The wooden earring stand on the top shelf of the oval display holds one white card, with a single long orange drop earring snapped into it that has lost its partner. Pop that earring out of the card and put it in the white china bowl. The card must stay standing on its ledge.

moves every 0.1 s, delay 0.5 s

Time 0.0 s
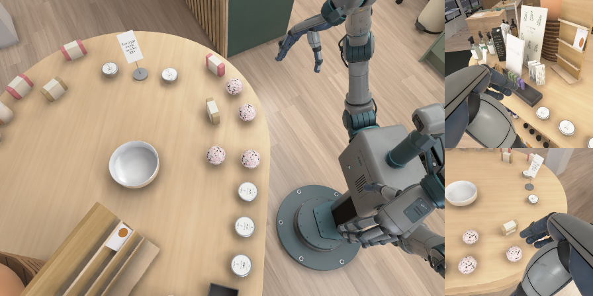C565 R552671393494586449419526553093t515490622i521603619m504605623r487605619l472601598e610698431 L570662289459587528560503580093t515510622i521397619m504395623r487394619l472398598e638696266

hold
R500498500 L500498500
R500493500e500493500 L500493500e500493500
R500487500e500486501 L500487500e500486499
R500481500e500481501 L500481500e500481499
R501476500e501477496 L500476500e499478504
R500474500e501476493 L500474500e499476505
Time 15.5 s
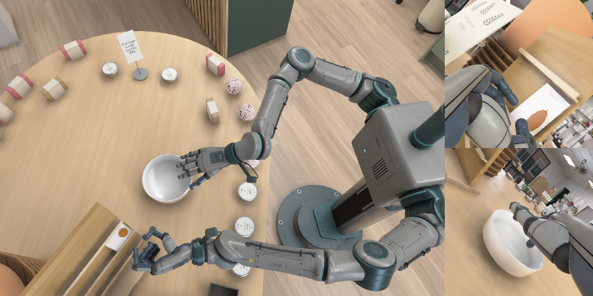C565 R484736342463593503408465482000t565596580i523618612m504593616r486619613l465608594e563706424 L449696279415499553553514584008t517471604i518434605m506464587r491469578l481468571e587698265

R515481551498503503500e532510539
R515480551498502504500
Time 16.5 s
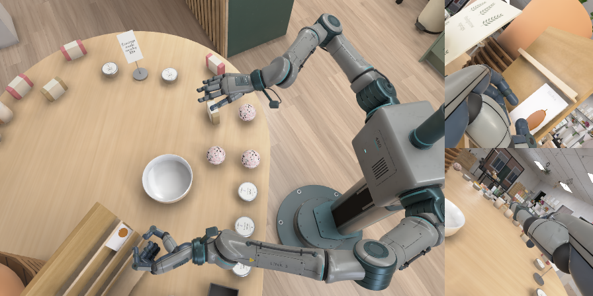C565 R499715394451587497413451494000t565596580i523618612m504593616r486619613l465608594e594713463 L449696279415499553553514584008t517471604i518434605m506464587r491469578l481468571e587698265

L499500501
L494500504
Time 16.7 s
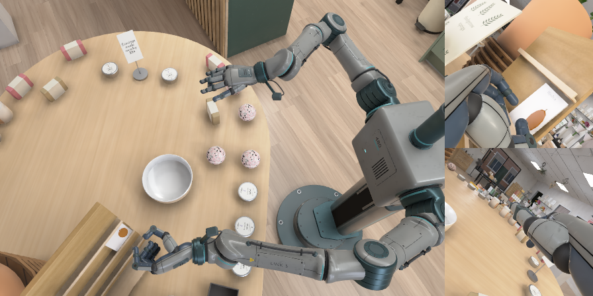C565 R500714397450586497414450495000t565596580i523618612m504593616r486619613l465608594e597713465 L450696279415499553553514584008t517471604i518434605m506464587r491469578l481468571e587698265

L487500507
L483500508
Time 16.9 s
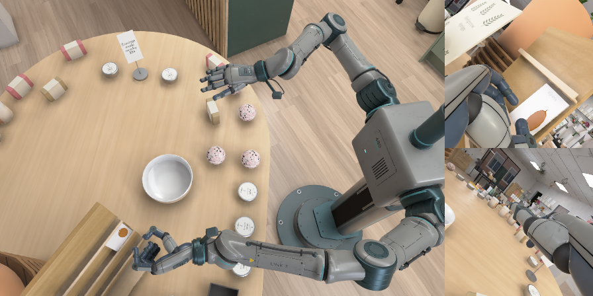C565 R500714397450587497414450495000t565596580i523618612m504593616r486619613l465608594e597713465 L449696279415499553553514584008t517471604i518434605m506464587r491469578l481468571e587698265

L483501509
L488501507
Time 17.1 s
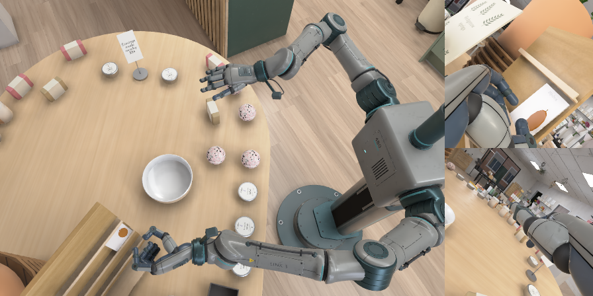C565 R500714397450587497414450495000t565596580i523618612m504593616r486619613l465608594e597713465 L449696279415499553553514584008t517471604i518434605m506464587r491469578l481468571e587698265

L493500505
L495499503
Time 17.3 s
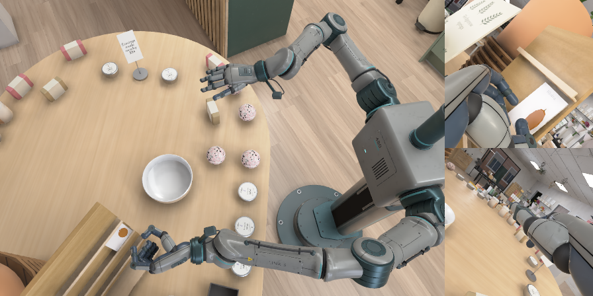C565 R500714397450587497414450495000t565596580i523618612m504593616r486619613l465608594e597713465 L447696280415499553553514584008t517471604i518434605m506464587r491469578l481468571e585699268

L495500503
L495500504
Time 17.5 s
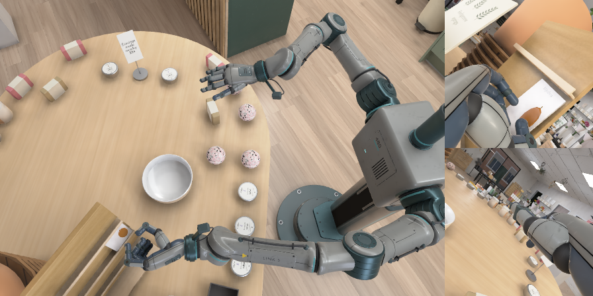C565 R500714397450587497414450495000t565596580i523618612m504593616r486619613l465608594e597713465 L443696282416500554553514584008t517471604i518434605m506464587r491469578l481468571e581702273

L495500504
L495501503
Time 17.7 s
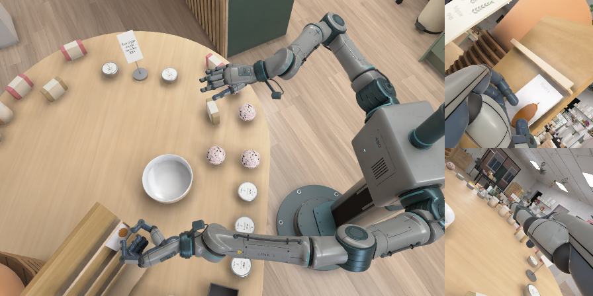C565 R500714397450587497414450495000t565596580i523618612m504593616r486619613l465608594e597713465 L441696283416499554553514584008t517471604i518434605m506464587r491469578l481468571e580704276

L495500503
L497500502
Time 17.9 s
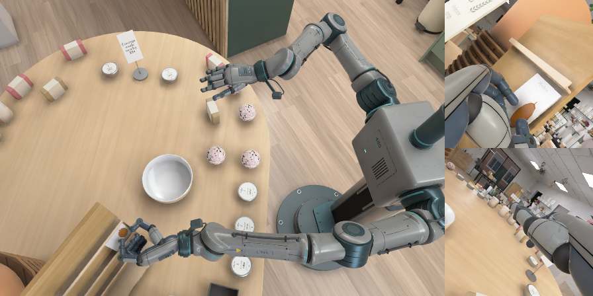C565 R500714397450587497414450495000t565596580i523618612m504593616r486619613l465608594e597713465 L440696284415499553553514584008t517471604i518434605m506464587r491469578l481468571e579705278

hold
hold
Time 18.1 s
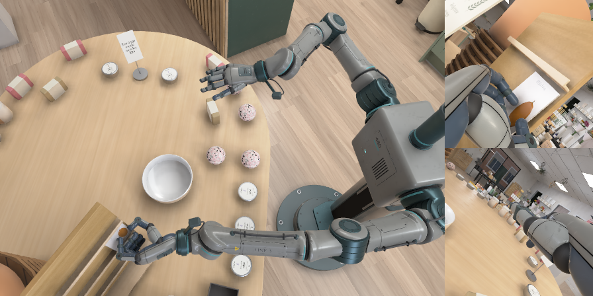C565 R500714397450587497414450495000t565596580i523618612m504593616r486619613l465608594e597713465 L439696285415499553553514584007t517471604i518434605m506464587r491469578l481468571e578707281

hold
Lt500495500i500504500
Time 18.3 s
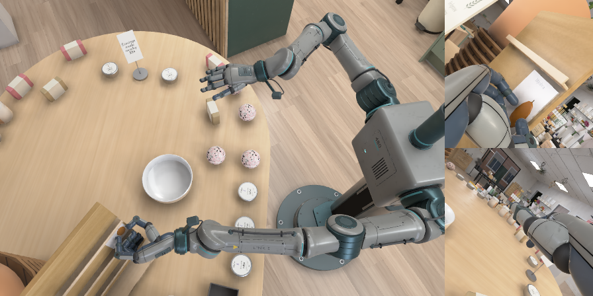C565 R500714397450587497414450495000t565596580i523618612m504593616r486619613l465608594e597713465 L438696285415499553553514584007t517471604i518434605m506464587r491469578l481468571e576710285

hold
Lt500497500i500505499
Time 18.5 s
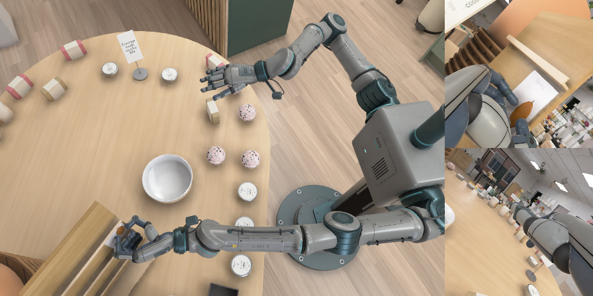C565 R500714397450587497414450495000t565596580i523618612m504593616r486619613l465608594e597713465 L438696285415499553553514584007t517471604i518434605m506464587r491469578l481468571e576710285

Lt500502500i500502500
Lt500499499i500503499m500500499r500500499l501500499
Lt501496498i501505498m500502496r501501496l502500497
Ll502501496
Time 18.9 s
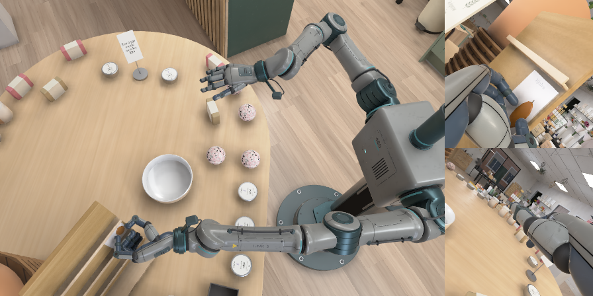C565 R500714397450587497414450495000t565596580i523618612m504593616r486619613l465608594e597713465 L438696285415499553553514584005t517470604i518436605m506464587r491469578l481468571e576710285

Lt500495498i501506497m500502496r500501496l502500496
Lm500502496r500501496l502501496
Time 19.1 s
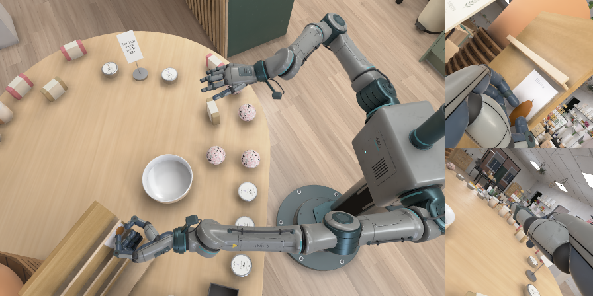C565 R500714397450587497414450495000t565596580i523618612m504593616r486619613l465608594e597713465 L438696285415499553553514584004t517470604i518438605m506464587r491469578l481468571e576710285

Lm500502496r500501496l502500496
Lm500501496r500501496l501501496
Lm500501496r500501496l501501496
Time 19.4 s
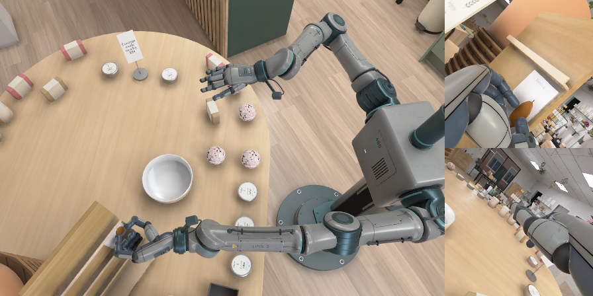C565 R500714396450587497414450495000t565596580i523618612m504593616r486619613l465608594e597713465 L438696285415499553553514584003t518469604i518438605m506464585r491469577l482468569e576710285

L501500501499500499500m500501496r500501496l500501496
L502499500498500498500m500501496r500501496
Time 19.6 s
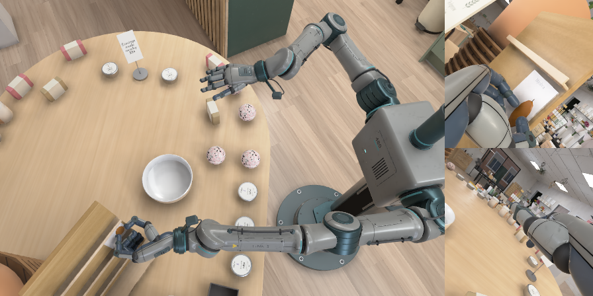C565 R500714397450587497414450495000t565596580i523618612m504593616r486619613l465608594e597713465 L438696285415499553553514584002t518469604i518437605m506466582r492470574l483469566e576710285

L503498499497501496500m500501496r500501496l500499498
L504498498497500495500
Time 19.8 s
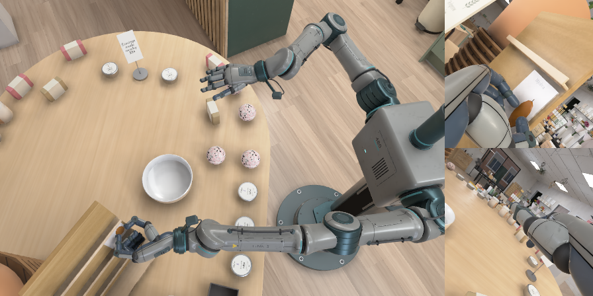C565 R500714397450587497414450495000t565596580i523618612m504593616r486619613l465608594e597713465 L438696285415499553553514584001t518469605i518437605m506467580r492471572l484469563e576710285

L503498498498500496500m500500497r500500497l500499499
L501498498
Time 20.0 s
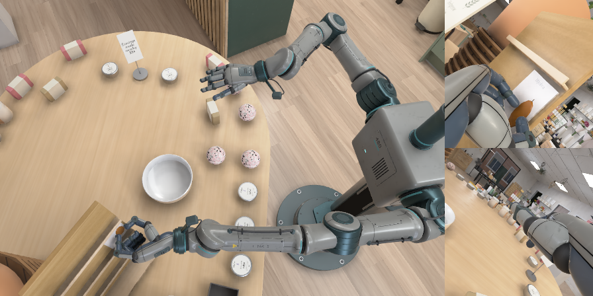C565 R500714397450587497414450495000t565596580i523618612m504593616r486619613l465608594e597713465 L438696285415500553553514584001t518469605i518437605m506468577r492471570l484470561e576709285

L500496499
L500493500m500499498r500499498
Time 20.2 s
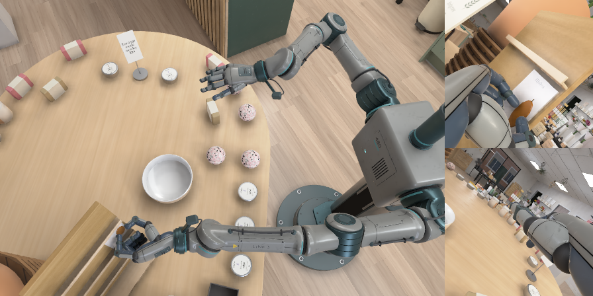C565 R500714396450587497414450495000t565596580i523618612m504593616r486619613l465608594e597713465 L438696285416502553553514583001t518469605i518437605m507468575r492472568l483470559e577706283

L500491500
L501492499
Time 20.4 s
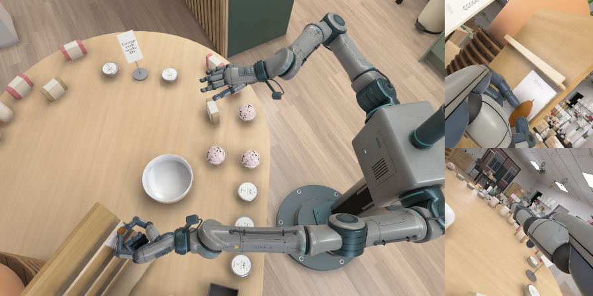C565 R500714397450587497414450495000t565596580i523618612m504593616r486619613l465608594e597713465 L439695285416506553554514583001t518469605i518437605m507469573r492472566l483469558e578703283

L505495495500499500500
L511497491
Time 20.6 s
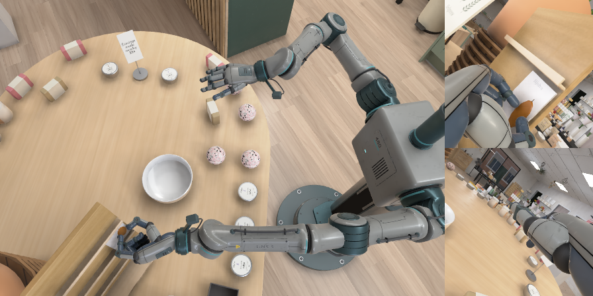C565 R500714397450587497414450495000t565596580i523618612m504593616r486619613l465608594e597713465 L439695285416507554554514583001t518469605i518437605m507469571r492472565l483469557e578703284

L515497489500500500500
L516497489
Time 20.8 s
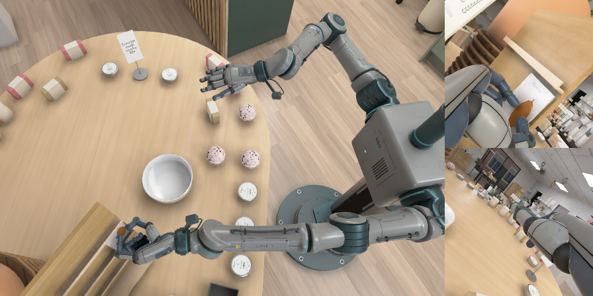C565 R500714396450587497414450495000t565596580i523618612m504593616r486619613l465608594e597713465 L439693285416507554554514583001t518469605i518437605m507468570r492472565l483469557e578703285

L511498494
hold
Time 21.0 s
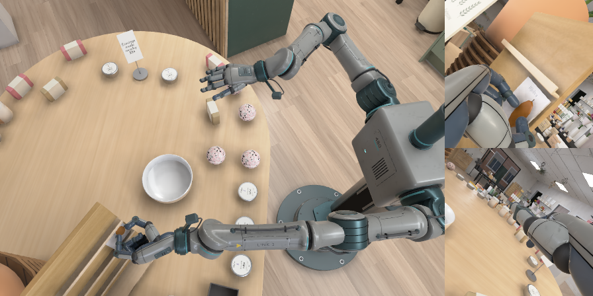C565 R500714397450587497414450495000t565596580i523618612m504593616r486619613l465608594e597713465 L440692284416507553554514583001t518469605i518437605m507468569r492471564l483469557e579701284

hold
hold
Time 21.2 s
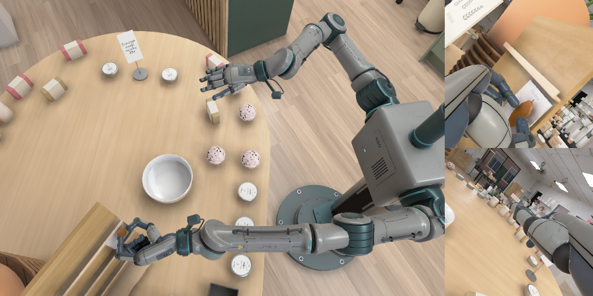C565 R500714397450587497414450495000t565596580i523618612m504593616r486619613l465608594e597713465 L442691282415507553553514584001t518469605i518437605m507468569r492471564l483469557e582696278

R500500500
hold
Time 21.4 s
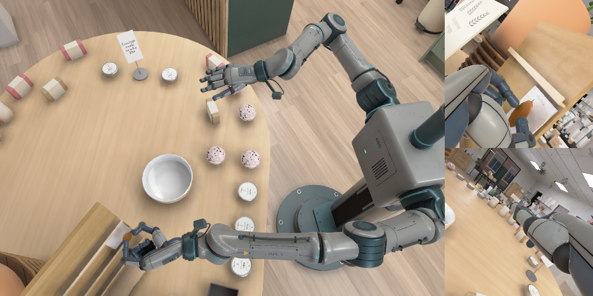C565 R500714396450587497414450495000t565596580i523618612m504593616r486619613l465608594e597713465 L445691280415507553553514584001t518469605i518437605m507468569r492471564l483469557e584694275

L501500499
hold
